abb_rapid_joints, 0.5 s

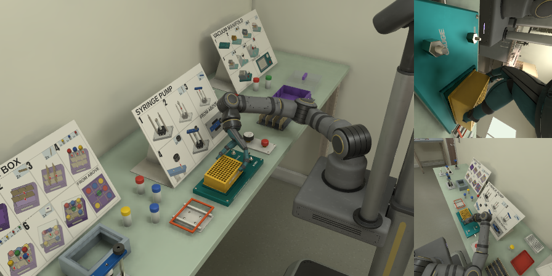R joints 42 97 106 95 -44 90 -140, 402 202 66, 10 76 -64, -99 2 -13, 77, tips 13 -9 103, 18 80 105, 4 80 106. Torso joints 529. Base. Camera -124 1266 974, 42 -72 -56, -87 -50 -1
MoveAbsJ [41.8,97.2,105.7,95.4,-44.0,90.4,-139.6], vmax, fine, tool0;
g_MoveTo 76.6;
Set_thumb [13.1,-8.9,103.1];
Set_index [18.0,80.5,105.0];
Set_middle [3.6,80.1,105.7];
Set_torso [529.1];
Set_base [0.0,0.0,0.0];

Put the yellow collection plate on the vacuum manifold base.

MoveAbsJ [43.5,101.0,106.0,97.1,-45.2,89.9,-141.2], vmax, fine, tool0;
g_MoveTo 61.7;
Set_thumb [10.1,4.1,105.1];
Set_index [18.0,65.4,106.0];
Set_middle [3.3,73.0,105.4];
Set_torso [530.8];
Set_base [0.0,-0.1,0.0];
